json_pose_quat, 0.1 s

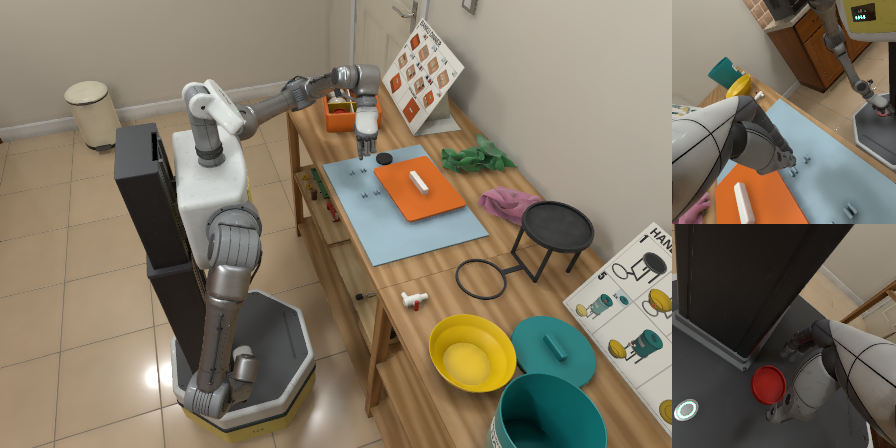R -4 -117 297, 0 0 -100, -4 100 0, 73, tips 11 6 134, 25 95 136, 7 95 135, -11 43 71. L 498 117 994, 0 -4 -100, 23 97 -4, 0, tips 17 -42 135, 18 -54 135, 7 -47 80, -11 -43 71. Base. Camera 83 -1002 1919, 20 66 -72, 96 -28 0
{"right": {"position": [-0.004, -0.117, 0.297], "rotation": [0.002, 0.020, -1.000, -0.001], "gripper": 0.073, "thumb": [0.011, 0.006, 0.134], "index": [0.025, 0.095, 0.136], "middle": [0.007, 0.095, 0.135], "ring": [-0.011, 0.043, 0.071]}, "left": {"position": [0.498, 0.117, 0.994], "rotation": [0.003, 0.116, 0.993, -0.019], "gripper": 0.000, "thumb": [0.017, -0.042, 0.135], "index": [0.018, -0.054, 0.135], "middle": [0.007, -0.047, 0.080], "ring": [-0.011, -0.043, 0.071]}, "base": [0.000, 0.000, 0.000]}

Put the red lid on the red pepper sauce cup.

{"right": {"position": [-0.005, -0.117, 0.282], "rotation": [-0.002, 0.017, -1.000, 0.001], "gripper": 0.074, "thumb": [0.011, 0.005, 0.134], "index": [0.025, 0.096, 0.136], "middle": [0.007, 0.096, 0.135], "ring": [-0.011, 0.043, 0.072]}, "left": {"position": [0.497, 0.117, 0.994], "rotation": [0.002, 0.116, 0.993, -0.019], "thumb": [0.018, -0.046, 0.134], "ring": [-0.011, -0.044, 0.071]}}
